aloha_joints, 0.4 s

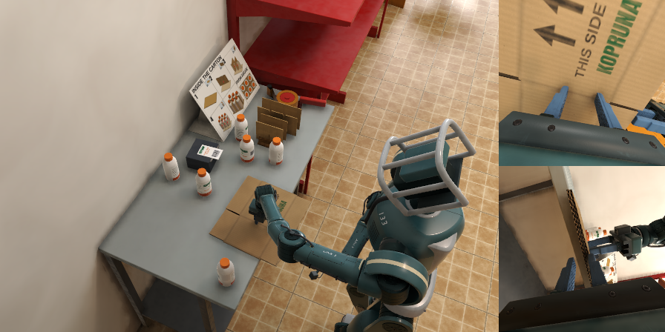R joints 14 7 -82 79 -77 -83 16, 400 9 855, 100 -10 0, 0 0 100, 24. L joints 80 -3 -110 51 -86 69 -36, 528 -30 884, 0 0 -100, -100 3 0, 50. Torso joints 480. Base. Camera 194 862 2432, 25 -57 -78, -92 -39 -1
[1.402, -0.060, -1.911, 0.895, -1.496, 1.205, -0.633, 0.45, 0.240, 0.121, -1.429, 1.373, -1.339, -1.454, 0.278, 0.22, 0.480, 0.000, 0.000, 0.000]

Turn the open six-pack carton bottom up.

[1.395, -0.062, -1.918, 0.889, -1.504, 1.196, -0.632, 0.45, 0.240, 0.113, -1.429, 1.345, -1.340, -1.449, 0.297, 0.22, 0.479, 0.000, 0.000, 0.000]
